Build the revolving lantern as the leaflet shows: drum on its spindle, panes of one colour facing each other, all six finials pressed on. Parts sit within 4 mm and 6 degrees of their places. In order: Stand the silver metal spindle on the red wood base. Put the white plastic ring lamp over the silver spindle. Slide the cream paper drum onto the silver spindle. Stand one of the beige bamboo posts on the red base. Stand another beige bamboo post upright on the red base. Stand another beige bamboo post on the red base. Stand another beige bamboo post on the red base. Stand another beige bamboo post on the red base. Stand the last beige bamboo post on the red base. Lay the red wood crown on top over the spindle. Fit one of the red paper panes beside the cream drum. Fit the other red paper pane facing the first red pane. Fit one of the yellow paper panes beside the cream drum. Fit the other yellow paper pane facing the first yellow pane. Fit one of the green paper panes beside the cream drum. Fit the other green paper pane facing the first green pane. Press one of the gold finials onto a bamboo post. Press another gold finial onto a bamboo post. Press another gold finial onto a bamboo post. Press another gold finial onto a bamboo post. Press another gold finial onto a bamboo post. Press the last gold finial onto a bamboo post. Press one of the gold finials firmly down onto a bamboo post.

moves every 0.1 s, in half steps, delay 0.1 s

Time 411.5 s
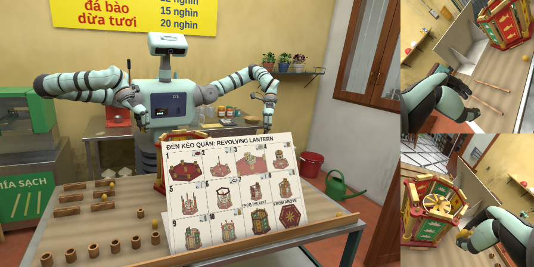C519 R454567454513599506574495432006t513526604i513550605m505538553e358536475 L577580508500600500512500599029t512481604i517440606m503440605e577526603

R547496555
R548498557
R547500555
R538504544500498497500
R529508534
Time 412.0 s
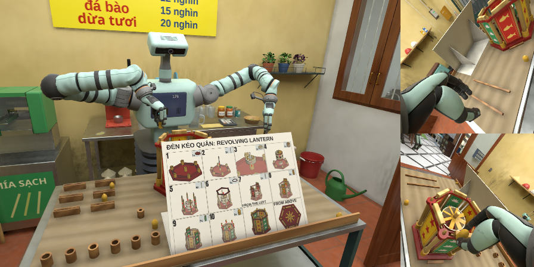C519 R467568469513599507574495433006t513526604i513550605m505538553e370536467 L578580509500600500512500599029t512481604i517440606m503440605e577526603

R518512522
R509514513
R502508506
hold
hold
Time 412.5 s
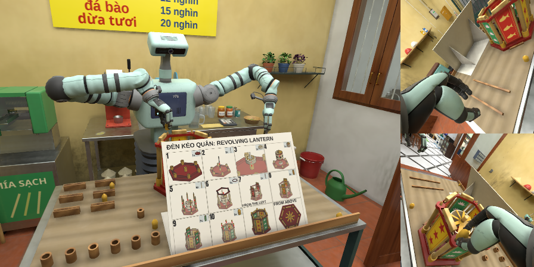C519 R469571471514599507575494434006t513526604i513550605m505538553e374537465 L578580509500600500512500599029t512481604i517440606m503440605e577526603

hold
hold
hold
R497498500
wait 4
R497500500498500501500
R499502498
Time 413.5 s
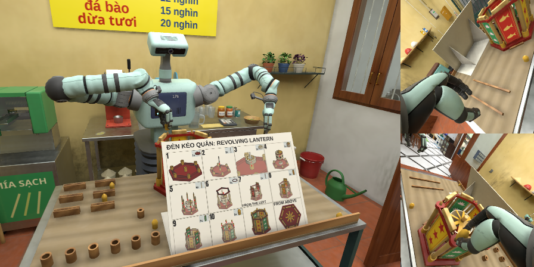C519 R469571471513599506575494434006t513526604i513550605m505538553e374537465 L578580508500600500512500599029t512481604i517440606m503440605e577526603

R500502500500500503500
R499502498
R499502498498500501500
R497502500
R498502501
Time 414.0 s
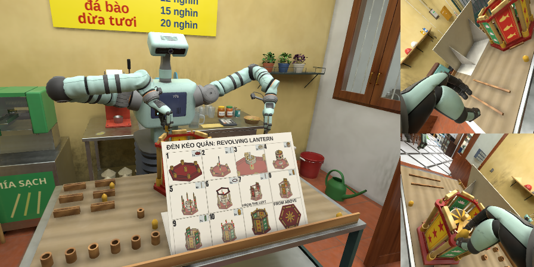C519 R470572470511599506575495434006t513526604i513550605m505538553e375537464 L578580508500600500512500599029t512481604i517440606m503440605e577526603

R497502502
R497502502
R497502500
R497502500
R498502501
